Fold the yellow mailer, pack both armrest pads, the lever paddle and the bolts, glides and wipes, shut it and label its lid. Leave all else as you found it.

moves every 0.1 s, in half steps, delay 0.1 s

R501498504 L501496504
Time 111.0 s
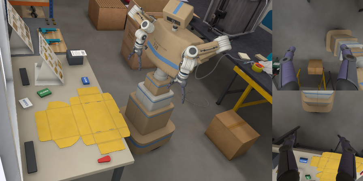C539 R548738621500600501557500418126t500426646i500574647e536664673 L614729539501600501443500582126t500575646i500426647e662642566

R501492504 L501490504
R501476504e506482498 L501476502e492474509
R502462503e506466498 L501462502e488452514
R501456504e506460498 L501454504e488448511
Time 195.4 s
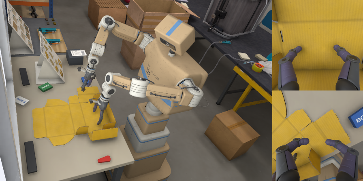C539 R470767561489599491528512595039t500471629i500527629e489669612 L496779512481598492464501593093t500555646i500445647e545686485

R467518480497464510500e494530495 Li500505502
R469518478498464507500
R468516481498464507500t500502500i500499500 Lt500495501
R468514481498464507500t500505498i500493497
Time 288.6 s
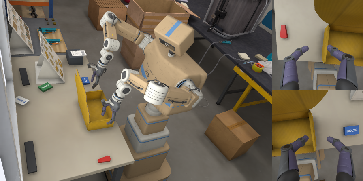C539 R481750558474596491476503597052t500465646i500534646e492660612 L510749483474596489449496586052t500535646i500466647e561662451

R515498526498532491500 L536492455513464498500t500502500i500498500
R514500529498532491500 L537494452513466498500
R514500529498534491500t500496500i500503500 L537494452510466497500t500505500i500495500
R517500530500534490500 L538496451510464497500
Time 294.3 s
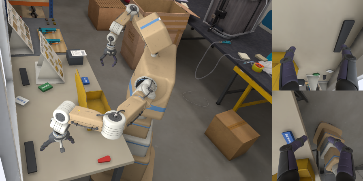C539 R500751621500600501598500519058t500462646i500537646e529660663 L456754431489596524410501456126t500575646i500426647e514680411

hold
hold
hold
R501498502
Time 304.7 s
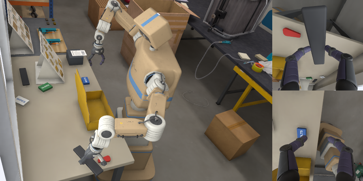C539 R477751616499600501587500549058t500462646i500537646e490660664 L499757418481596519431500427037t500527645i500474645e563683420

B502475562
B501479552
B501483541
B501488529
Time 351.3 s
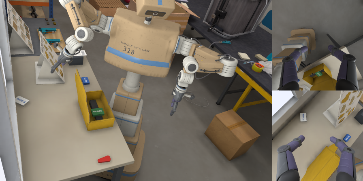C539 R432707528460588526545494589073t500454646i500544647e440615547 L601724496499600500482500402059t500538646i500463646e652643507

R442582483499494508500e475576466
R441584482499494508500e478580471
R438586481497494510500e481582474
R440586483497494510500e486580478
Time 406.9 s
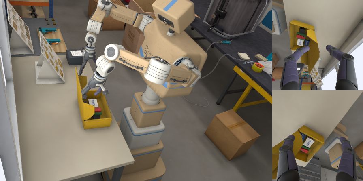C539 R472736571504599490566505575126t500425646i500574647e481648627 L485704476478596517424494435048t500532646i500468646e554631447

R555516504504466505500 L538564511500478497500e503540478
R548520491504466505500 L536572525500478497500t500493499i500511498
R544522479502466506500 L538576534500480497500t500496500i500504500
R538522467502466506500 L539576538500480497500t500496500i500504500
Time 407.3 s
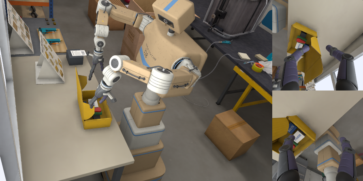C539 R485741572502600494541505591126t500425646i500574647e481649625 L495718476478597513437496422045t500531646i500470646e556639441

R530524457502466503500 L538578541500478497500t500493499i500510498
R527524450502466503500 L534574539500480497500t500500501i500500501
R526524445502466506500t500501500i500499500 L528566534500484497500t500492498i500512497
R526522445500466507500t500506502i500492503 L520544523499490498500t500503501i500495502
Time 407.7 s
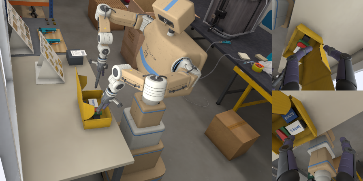C539 R492747563500600496516504599126t500425646i500574647e481652612 L502736484479597510450498413029t500524645i500478645e553649442

R526522445500466507500t500504500i500495500 L512522513500494500500
R525518444502466506500t500504500 L506508505i500493502
R524516445502466506500t500508499i500493499
R522512449502470506500t500510499i500490499 L501498502
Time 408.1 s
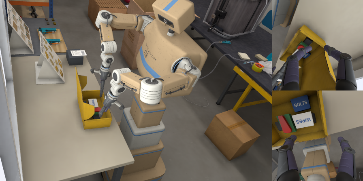C539 R497752550496600497489502599121t500430647i500568648e485656596 L505743487479597509455498411035t500527646i500475647e551654443

R521508454499474506500t500509499i500490499
R513504470498482504500t500501501i500494501
R508502487500490503500t500513502i500478501
R505500496t500499500i500499500
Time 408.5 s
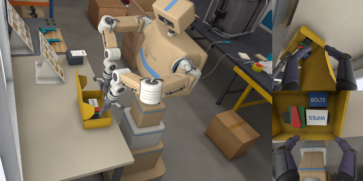C539 R500755540493600497470500595101t500440646i500558647e491657585 L505743487479597509455498411036t500527646i500474647e551654443

R503498500t500500499i500503499
Rt500496498
R501496502t500500499
hold
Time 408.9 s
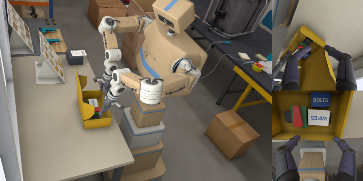C539 R501755539493600497468500595096t500441647i500554647e491657584 L505743487479597509455498411036t500527646i500474647e551654443

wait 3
R501498504
R499498506 L498496504
L496496505
R500498503
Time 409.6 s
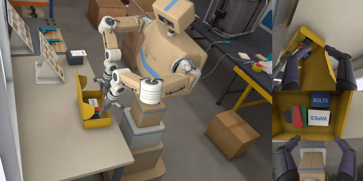C539 R500755539493600497468500595098t500442646i500557647e491657584 L505743487479597509455498411036t500527646i500474647e551654443

hold
hold
R501536502500498500500
R501576502
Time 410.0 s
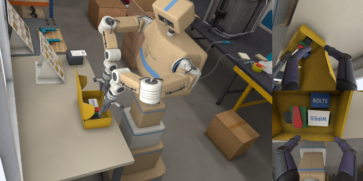C539 R500755539493600497468500595098t500442646i500557647e491657584 L504743488479597509455498411036t500527646i500474647e550654443

R501592504
R501588504 L497498502
R502562503e511556502 L477502502499500498500
R502538503 L455508504
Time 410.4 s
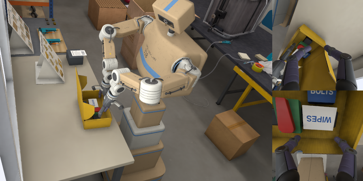C539 R500774539493600498467500595098t500442646i500557647e494670582 L504743488479597509455498411036t500527646i500474647e550654444

R501530504 L446512501499500498500
R501526502 L450510500i500501500
R502526503e505526506 L466506505t500495499i500508498
R502526506 L486500511t500495500i500505500
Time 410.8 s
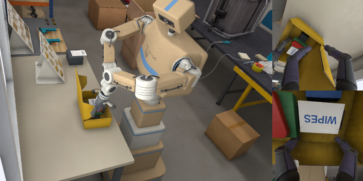C539 R500779539493600498468500595099t500443645i500559646e495675581 L494745488480598508455499411036t500527646i500474647e545656450

R502526506t500498501 L494498515t500499500i500502500
Ri500497502 L496496518498500501500t500496499i500506498
Ri500496503 L498498531493504510500t500498499i500504498e491494512
Rt500497501 L499500546490510520500t500503500i500497500e489496518
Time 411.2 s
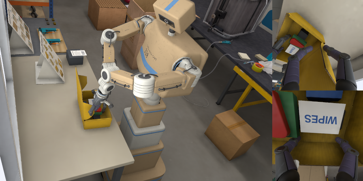C539 R500779539493600497468501595099t500443645i500560645e495676582 L491746490480598508455498411028t500524646i500479646e543656453

Ri500495503 L498504551488516521500t500510501i500486502
Rt500496501i500495503 L496506551487520520500t500506501i500489502
Ri500495503 L488506544488522517500t500513500i500485501
Rt500496501 L481506532485522514500t500506500i500494500
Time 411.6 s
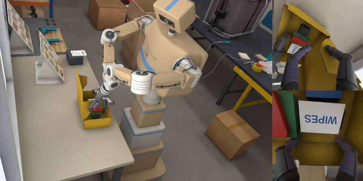C539 R500778539493600497468500595099t500443646i500559646e495676582 L490747500466594503446483417042t500531646i500472647e540657459

Rt500496501i500494503 L477508520484524512500t500514499i500489500
L475510514486526511500t500511499
L472510503486526508500t500510499
L469506496486524505500
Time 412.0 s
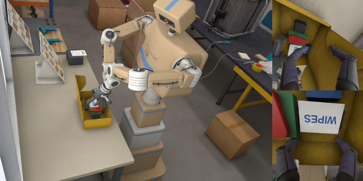C539 R500778539493600497468500595099t500443646i500558646e495676582 L485749505458591500435470431064t500543646i500462647e537658465

Rt500496500 L480502497492514503500
Ri500494503 L492500499497506502500t500503501
L497498500t500503501
Lt500502501
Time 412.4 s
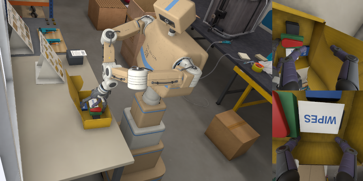C539 R500778539493600497468500595099t500443647i500558646e495676582 L481750504456590498428463440068t500544645i500460647e536659467

Rt500495500
Rt500501500i500494501 Lt500502501
Rt500507500i500488501 Lt500502501
Rt500512501i500481501 Lt500501501
Rt500509501i500484502 Lt500501500
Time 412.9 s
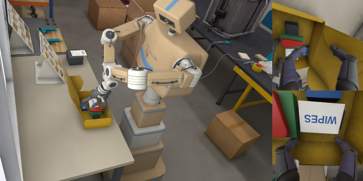C539 R500778539493600498468500595099t500443646i500559646e495676582 L481750504455589498429463441067t500543646i500459647e536658466

Rt500506501i500487502 L497500502
Rt500504501i500490502 L495502504t500501500
Rt500503501i500492502 L495502504
Rt500502501i500493502 L501502502500502497500
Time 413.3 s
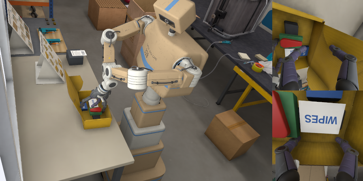C539 R500779539493600497468500595099t500444645i500560645e495676582 L481750504455589498429463441066t500542646i500459647e536659467

Rt500501501i500494502 L531494502503506490500
Rt500500501 L563486498504510485500
Ri500495502 L567484482503512480500
L556486465502516476500t500501500e522474459
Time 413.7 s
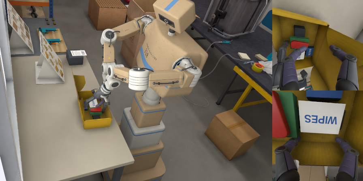C539 R500779539493600497468501595099t500443645i500560645e495676582 L489749504461592502423468445067t500543646i500459647e538657463

R503524508t500500501i500496502 L542488449504520475500e526472455
R503522508 L532488439505520474500t500499500
L526488431504522475500
R505520506 L519492438504522479500
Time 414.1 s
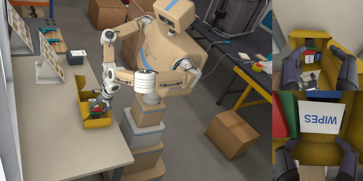C539 R500779539493600497468501595099t500443645i500559645e495676582 L497747494476597507413482454067t500543646i500459647e543651454

L511494464503514488500t500499500
Ri500497502 L504496489
hold
hold
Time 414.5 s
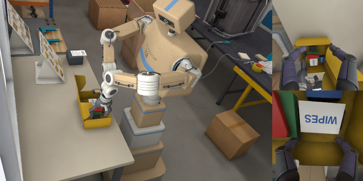C539 R500779539493600497468501595099t500443646i500560645e495676582 L499746485487598511407492464066t500542646i500459647e546650449

R506474505 L499454496501500502500
R508428501 L499408488502500503500
R506398498500500500500t500499500i500499500 L499392486502500503500
R506398501 L497392490502500503500
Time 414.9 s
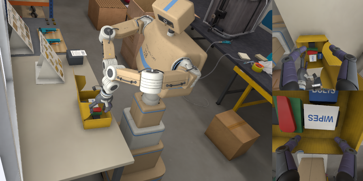C539 R501769538493600497467501595097t500443646i500557647e493672583 L499734483485598512407490464066t500542646i500459647e549644447

R500418510500508497500 L484400505504500505500
R490434520500516497500i500501500 L469406518504500505500e499452526
R479456536499524496500 L454412532504500502500e484456545
R473472548498532494500 L444416542502502503500e476460558
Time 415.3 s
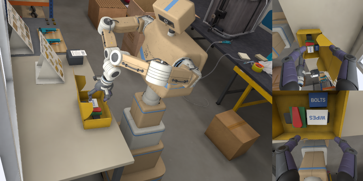C539 R500752541494600497475501597098t500442646i500557647e490660587 L494712484482597515408488464066t500542646i500459647e553632447

R472482553498536494500 L437434550504502505500
R474486552498536494500 L433456550504500505500t500495500i500505500
R473486548498536494500e481486554 L424480552504500505500
R475486546498534494500 L419500556504500505500t500495500i500505500
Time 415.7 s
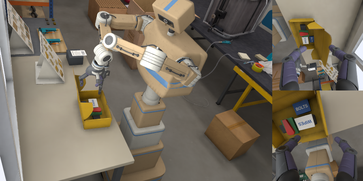C539 R494749551497600496499504600099t500442646i500558647e484658600 L481700493480596518408487464065t500541646i500460647e547626461

R475484546498534494500 L421510552502500506500t500495500i500505500
R474482549498536494500 L430512547502500506500t500499500i500502500
R472480546498534494500e494486555 L456506531502500506500t500491498i500514497
R470480540498534494500e496484551 L478502517t500498500i500502500
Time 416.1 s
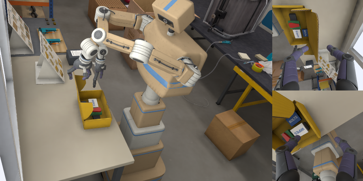C539 R487746562501600494529506596099t500442646i500558647e481655613 L462702506478595521408486464053t500535646i500466647e537633484

R468480534498536494500 L495502506t500489498i500515497
R463482528499536496500t500496500i500504500 L501502502t500502501i500496501
R460482517499536496500
R457480510498536494500t500494500i500505500 Lt500505501
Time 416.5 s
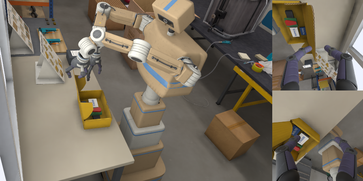C539 R479742569503600492554505584102t500440646i500559647e480653624 L460702508476595521408485464038t500529646i500474646e535636489

R455478504498536494500t500495500i500504500
R454476502498534494500t500496500i500504500
R453476500498534497500t500496500i500505500
R450476497498536497500t500496500i500504500
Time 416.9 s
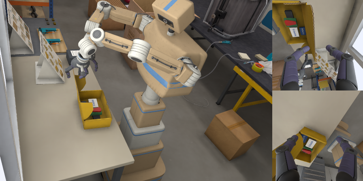C539 R469737571505599489574504567113t500434646i500565647e481652627 L460702508476595521408485464047t500532646i500469646e535636489

R452476496498536494500t500495500i500505500e501486482
R455476496498534494500t500496500i500504500e502482479
R458478497498530497500t500495500i500506500e502488479
R463482498499526498500i500504500
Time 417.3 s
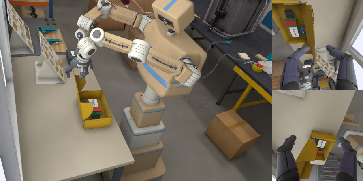C539 R459733570506599486588501547124t500429646i500570647e481649625 L460702508476595521408485464047t500532646i500469646e535636489

R476488498499520498500
R489492498500510500500
hold
R502496499500502500500
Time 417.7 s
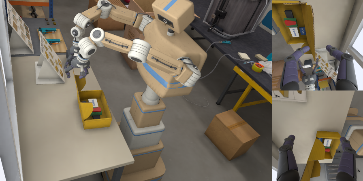C539 R452731570506599484594500533126t500425646i500574646e481648622 L460702508476595521408485464047t500532646i500469646e535636489

hold
hold
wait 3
L510498497
R506496498 L512498496
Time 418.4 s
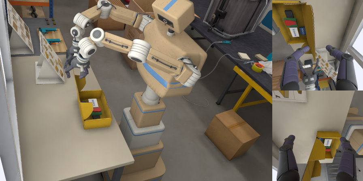C539 R452731570506599484595500533126t500425646i500574646e481648622 L460702508476595521408485464047t500532646i500469646e535636489

L512498496
R506498498
hold
hold
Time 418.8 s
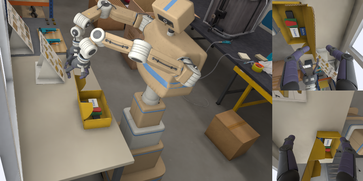C539 R452731570506599484595500533126t500425646i500574646e481648622 L460702507476595521408485464047t500532646i500469646e536635488

L508520501
R504496499 L512540503502500499500
L514546502
L514542502503500500500
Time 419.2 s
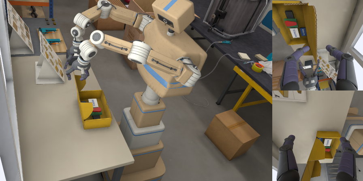C539 R452731570506599484595500533126t500425646i500574646e481648622 L461707508477595521408485464047t500532646i500469646e535637486

L511522502
hold
L507498500
Lt500495500i500505500
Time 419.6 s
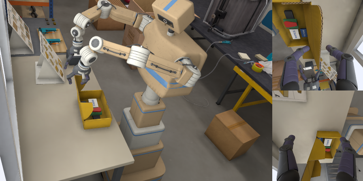C539 R452731569506599484595500533126t500425646i500574646e481648622 L462713508477595522408486464047t500532646i500469646e535639482

hold
Lt500495500
Lt500494500i500505500
Lt500495500i500505500
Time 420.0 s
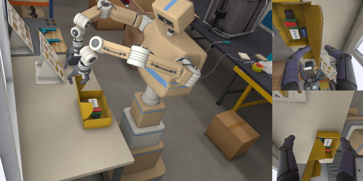C539 R452731569506599484595500533126t500425646i500574646e481648622 L462713508477595522408486464039t500528646i500472646e535639482

Lt500494500
Lt500494500i500505500
Lt500494500i500505500
Lt500494500
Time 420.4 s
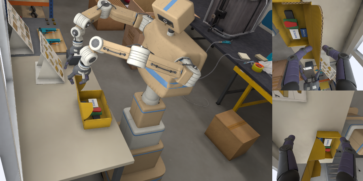C539 R452731569506599484595500533126t500425646i500574646e481648622 L462713508477595522408486464028t500522646i500477646e535639482

Lt500495500i500505500
Lt500495500i500505500
Lt500495500
Lt500495500i500505500
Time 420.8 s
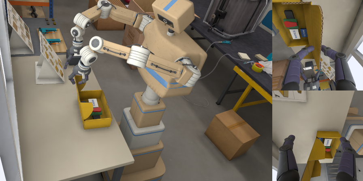C539 R452731569506599484595500533126t500425646i500574646e481648622 L462713508477595522408486464014t500514646i500483646e535639482

Lt500495500i500505500
Lt500495500i500505500
Lt500495500i500505500
L509502498t500499500i500505500
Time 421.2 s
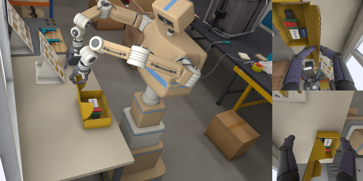C539 R452731569506599484595500533126t500425646i500574646e481648622 L462713508477595522408486464003t500508646i500488647e535639482

L524504502498496511500t500489495i500515493
L538498507496492525500t500479487i500529482e524502402
L538496507495490534500t500469479i500538472e524512412
L530504507491490534500i500537473e517522442
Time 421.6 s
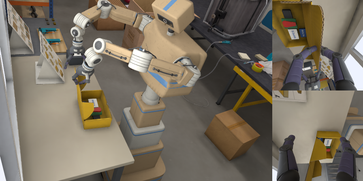C539 R452731570506599484595500533126t500425646i500574646e481648622 L466713509467592520411477461000t500507646i500492646e538639471

L526512511490490533500
L523520510490490533500
L520528510488488531500i500536475
L519536508488488531500i500536474
